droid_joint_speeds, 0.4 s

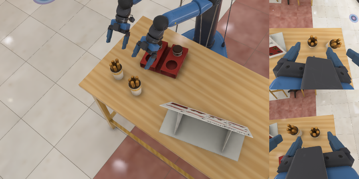R joints 2 13 97 2 -70 -2, 654 -227 251, 65 1 -76, 1 -100 0, 91. L joints -25 28 75 -4 -62 6, 690 -49 251, 62 -22 -76, -33 -94 0, 93. Torso joints 806. Camera 1313 466 1436, -34 -34 -88, -52 85 -12

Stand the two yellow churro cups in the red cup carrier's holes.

[0.00, 0.00, 0.03, 0.00, -0.03, 0.00, 0.04, 0.00, 0.00, 0.04, 0.00, -0.03, 0.00, 0.01, -0.035]
